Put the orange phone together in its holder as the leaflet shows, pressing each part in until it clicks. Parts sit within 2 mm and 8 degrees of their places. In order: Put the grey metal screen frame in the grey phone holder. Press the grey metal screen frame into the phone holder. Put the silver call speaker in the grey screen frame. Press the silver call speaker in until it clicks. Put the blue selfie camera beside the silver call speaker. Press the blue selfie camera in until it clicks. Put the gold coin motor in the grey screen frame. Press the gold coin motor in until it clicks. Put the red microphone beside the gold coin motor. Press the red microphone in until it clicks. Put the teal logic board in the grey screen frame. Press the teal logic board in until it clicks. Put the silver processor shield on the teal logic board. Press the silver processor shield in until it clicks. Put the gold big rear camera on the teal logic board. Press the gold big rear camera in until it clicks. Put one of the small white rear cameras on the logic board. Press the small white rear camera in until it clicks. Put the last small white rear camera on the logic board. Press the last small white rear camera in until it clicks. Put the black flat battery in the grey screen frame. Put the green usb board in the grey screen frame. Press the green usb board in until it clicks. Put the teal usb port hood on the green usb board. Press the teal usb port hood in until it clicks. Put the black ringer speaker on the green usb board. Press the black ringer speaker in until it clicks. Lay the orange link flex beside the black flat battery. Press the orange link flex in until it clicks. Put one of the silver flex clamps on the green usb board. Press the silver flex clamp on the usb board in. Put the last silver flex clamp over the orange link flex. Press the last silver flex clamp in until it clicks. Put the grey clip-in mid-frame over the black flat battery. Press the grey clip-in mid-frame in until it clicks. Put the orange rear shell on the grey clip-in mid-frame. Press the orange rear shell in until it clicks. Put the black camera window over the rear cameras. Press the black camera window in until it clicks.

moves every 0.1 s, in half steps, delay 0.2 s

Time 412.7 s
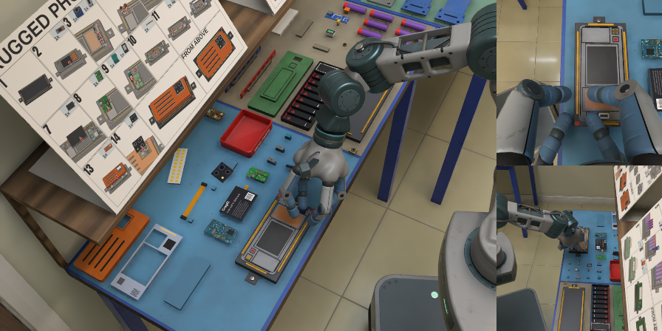C554 R512755402475587457469535588034t500472657i528500658m500525656r472500657e590667425

R499502498m500506503
R498496501
R499494503m500507503
R500492506
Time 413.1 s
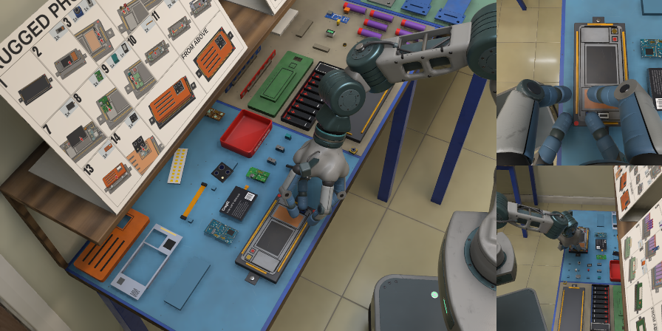C554 R512755402475586457469535588034t500472657i528500658m500525657r472500657e590667425

R502490504
R498486501m500500499
R486478504m500497499
R476474506m500497499
